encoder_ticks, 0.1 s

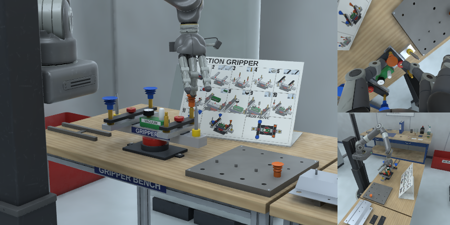R joints -39 54 -67 111 33 68 67, 538 -124 208, -8 -10 -99, -73 -67 12, 44, tips 0 -35 176, 30 124 157, 0 33 178, -30 124 157. Torso joints 941. Base. Camera -924 -1084 555, 79 57 -24, 58 -81 -1
1608,2661,1286,3306,2421,2821,2811,44,0,-35,176,30,124,157,0,33,178,-30,124,157,941,0,0,2048

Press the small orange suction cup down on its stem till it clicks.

1610,2636,1268,3327,2400,2822,2793,45,0,-35,176,30,125,157,0,33,178,-30,124,157,941,0,0,2048
